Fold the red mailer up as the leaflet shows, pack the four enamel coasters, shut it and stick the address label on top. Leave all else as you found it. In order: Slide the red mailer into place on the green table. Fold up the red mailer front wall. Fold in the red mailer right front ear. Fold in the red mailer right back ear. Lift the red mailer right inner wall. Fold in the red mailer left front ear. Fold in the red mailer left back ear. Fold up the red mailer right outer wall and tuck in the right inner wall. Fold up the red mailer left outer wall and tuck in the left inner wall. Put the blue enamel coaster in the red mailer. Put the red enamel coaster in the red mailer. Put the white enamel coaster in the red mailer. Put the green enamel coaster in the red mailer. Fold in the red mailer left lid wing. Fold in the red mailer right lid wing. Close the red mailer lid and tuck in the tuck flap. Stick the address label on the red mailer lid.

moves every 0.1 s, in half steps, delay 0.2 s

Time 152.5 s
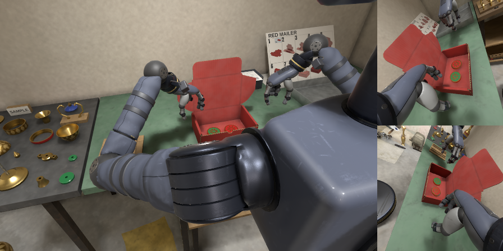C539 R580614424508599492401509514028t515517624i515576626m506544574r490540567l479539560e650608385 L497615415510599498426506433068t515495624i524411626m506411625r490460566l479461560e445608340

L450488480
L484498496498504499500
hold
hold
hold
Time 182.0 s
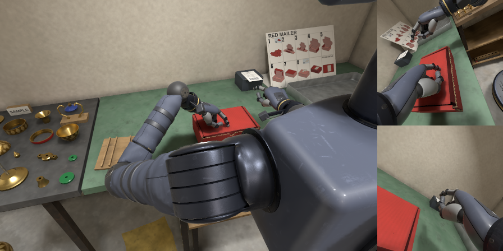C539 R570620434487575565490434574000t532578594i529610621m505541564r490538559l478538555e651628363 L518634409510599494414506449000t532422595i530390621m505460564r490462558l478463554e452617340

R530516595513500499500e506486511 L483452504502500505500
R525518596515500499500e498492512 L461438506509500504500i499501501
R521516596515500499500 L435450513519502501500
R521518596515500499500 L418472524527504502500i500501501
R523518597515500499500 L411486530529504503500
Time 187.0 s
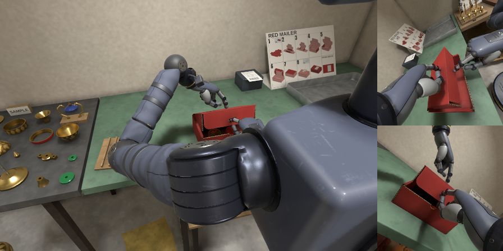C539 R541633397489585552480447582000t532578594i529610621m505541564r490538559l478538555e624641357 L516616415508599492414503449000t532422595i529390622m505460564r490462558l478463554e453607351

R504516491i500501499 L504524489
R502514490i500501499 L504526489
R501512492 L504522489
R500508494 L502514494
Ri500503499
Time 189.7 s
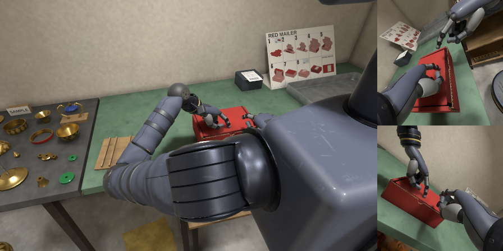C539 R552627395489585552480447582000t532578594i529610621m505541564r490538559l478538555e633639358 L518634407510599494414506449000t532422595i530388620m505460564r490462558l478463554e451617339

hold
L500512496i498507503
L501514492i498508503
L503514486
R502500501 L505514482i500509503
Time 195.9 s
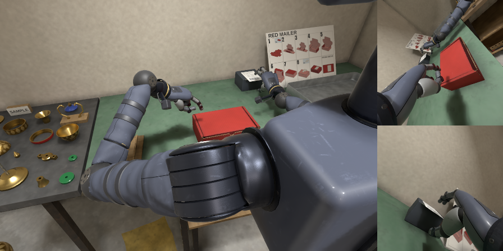C539 R586633502489553584489415552069t515504624i524586626m506590626r491540566l479539560e637621381 L492619418507597522412517456000t532422595i529391621m505460564r490462558l478463554e441609333

R493502529t500510500i500495500m500489500
R494502521t500503500i500496500m500495500
Rt500502500m500496500
Rt500499500
Rt500505499i500497499m500496499r499500498l500500499
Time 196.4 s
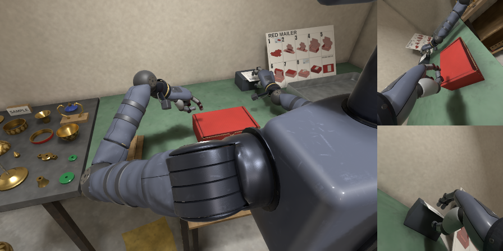C539 R584633510489553584489415552042t515518624i524574625m506575626r491540566l479539560e629618386 L492619419507597522412517456000t532422595i529391621m505460564r490462558l478463554e441609333

Rt500504500i500495500m500495500r499500500
Rt500505500i500495500m500495500
Rt500503500i500496500m500496500r500500501
Rt500504500i500495500m500495500
Rt500504500i500495500m500495500
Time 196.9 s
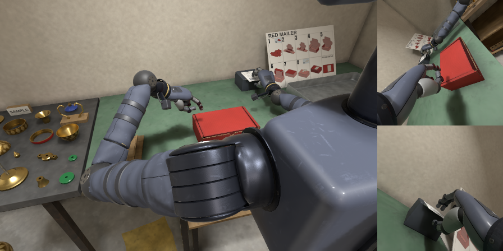C539 R584633510489553584489415552032t515522624i524569625m506569625r490540566l478539559e629618386 L492619418507597522412517456000t532422595i529391621m505460564r490462558l478463554e441609333

Ri500496500m500495500
Rt500504500i500495500m500495500
Rt500504500i500495500m500495500
Rt500504500i500495500m500495500
Rt500504500i500495500m500495500
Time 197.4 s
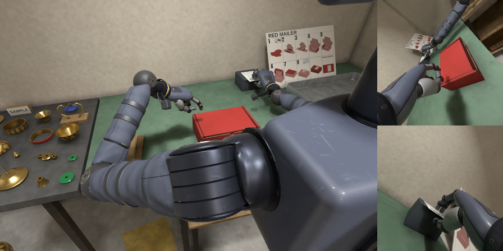C539 R584633510489553584489415552020t515527624i524562625m506562625r490540566l478539559e629618386 L492619418507597522412517456000t532422595i529391621m505460564r490462558l478463554e441609333

Rt500504500i500495500m500495500
Rt500504500i500495500m500495500
Rt500504500i500495500m500495500
Rt499504500i500499500m500498500
Rt499505500m500500499
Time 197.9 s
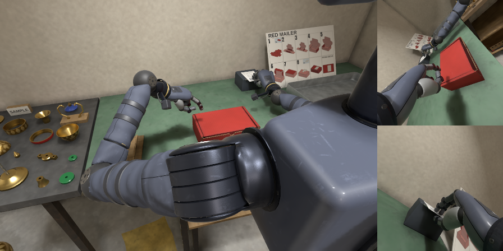C539 R584633510489553584489415552007t516533624i524555626m506555626r490540566l478539559e629618386 L492619418507597522412517456000t532422595i529391621m505460564r490462558l478463554e441609333

R499496502t500505500
R497466507t500506500
R496434516t500503499i499497499m500498499
R495420524t501507497i499495498m500496498r500500498l500500499
R495420524t501510495i498493497m500494497r500500497l501500497e506458528
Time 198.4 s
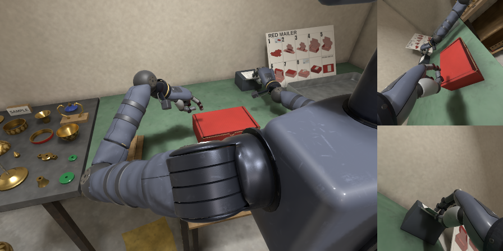C539 R584628510489553584489415552000t515539625i524555626m506554625r490540566l478539559e629618386 L493619418507597522412517456000t532422595i529391621m505460564r490462558l478463554e441610333

R495418524t501512496i499494498m500494498e507450531
R495424524t501511496r500500497l501501497
R496454516r500500497l501501497
Rt501512496i499494498
Rm499494497r500500497l500500498
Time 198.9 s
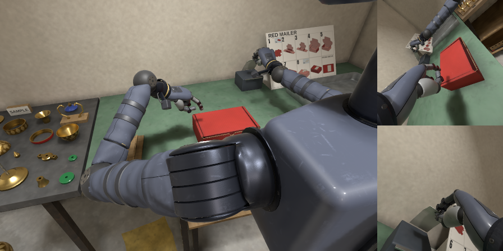C539 R582607517489553584489415552000t515540624i524552625m507552625r490540562l479539556e630607394 L493619418507597522412517456000t532422595i529391621m505460564r490462558l478463554e441609333

Rl500500498
R501498498r500501497l500500498
hold
R490500481
R472500446r500501499l500501499
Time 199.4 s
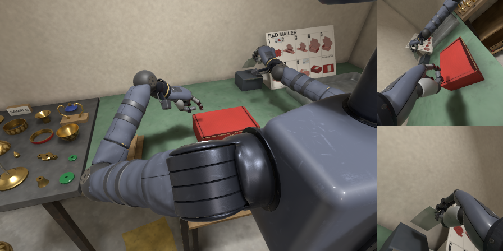C539 R582607517489553584489415552000t515540624i524551625m506552625r490540558l479540552e630606394 L493619418507597522412517456000t532422595i529391621m505460564r490462558l478463554e441609333

R458500419
R454498409e531524476
R454496409r499501499l500501499e524522477
R454494409e515524478
R454496409e508524479
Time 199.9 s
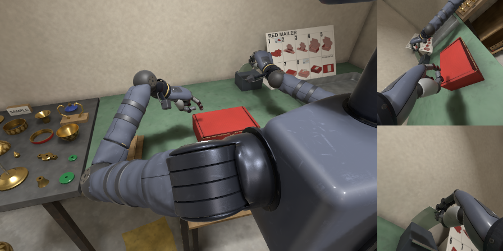C539 R574607502489553584489415552000t515541624i524551625m506552625r490541557l478541551e637611389 L493619418507597522412517456000t532422595i529391621m505460564r490462558l478463554e441609333

R456496410e503524482
R455496407500502500500e494526483
R453496405e488526482
R453496407e483526483
R454496409e476528484
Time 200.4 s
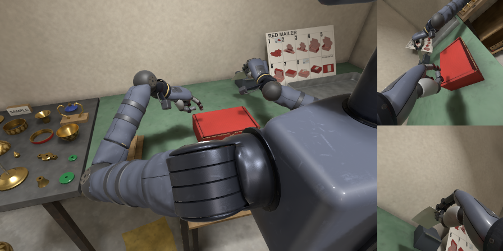C539 R560605474490553584489415552000t515540624i524551625m506552625r490542556l478542551e639617384 L493619418507597522412517456000t532422595i529391621m505460564r490462558l478463554e441609333

R455496412e472528485
R455496412e465526484
R455498412e460528482
R452504413e454528480
R450506412e450528479
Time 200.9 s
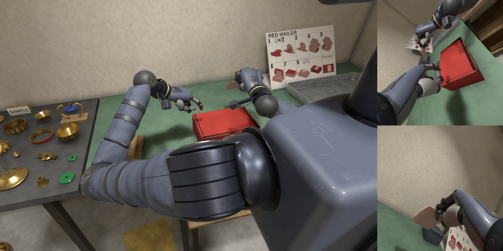C539 R547604449490553584489415552000t515540624i524551625m506552625r490542556l478542551e632625379 L493619418507597522412517456000t532422595i529391621m505460564r490462558l478463554e441609333

R449504410e445528476
R453514417e451528472
R460532431e465526469
R476544452e483520472
R491542479
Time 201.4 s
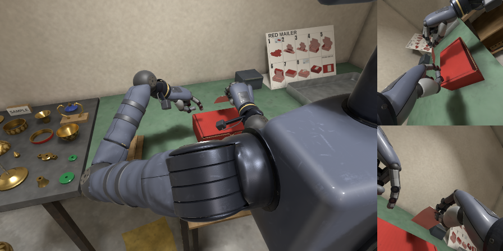C539 R534607425490553584489415552000t515540624i524551625m506552625r490542556l478542551e618633373 L492619418507597522412517456000t532422595i529391621m505460564r490462558l478463554e441609333

R501538492
R504536489
R505534481 L515506512504502501500
R506534479 L538516534512506502500
R507534481 L557522546514506501500
